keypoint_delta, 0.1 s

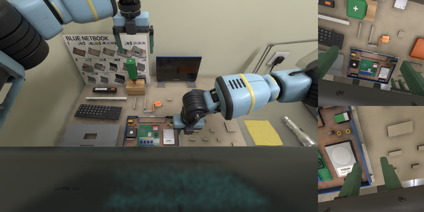R 111 528 233, -1 100 1, 100 1 0, 34. L -90 274 473, 0 100 0, 100 0 0, 110. Base. Head 0 54. Camera 1418, 0 81 58, 100 0 0

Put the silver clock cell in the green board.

R552501484502500498502500498 L500500500 B500500500 E500500
